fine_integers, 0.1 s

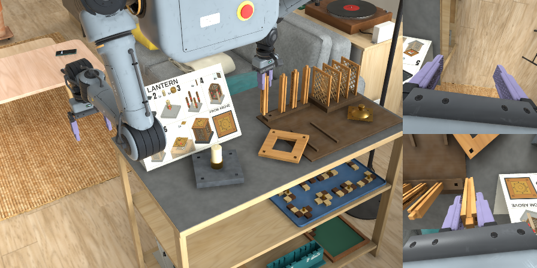R 330 -421 1024, 0 0 -100, -16 99 0, 25. L 275 280 1109, 0 0 -100, 0 100 0, 94. Base. Camera -991 533 1966, 72 -36 -59, -48 -87 -5
33049,-42067,102359,-2493,31317,-47,2524,27457,27962,110932,0,-31415,-1,9400,0,0,0

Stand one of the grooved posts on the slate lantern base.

31500,-38600,102914,-4150,31148,11,0,27450,27955,110934,0,-31416,0,9400,6,-1,4
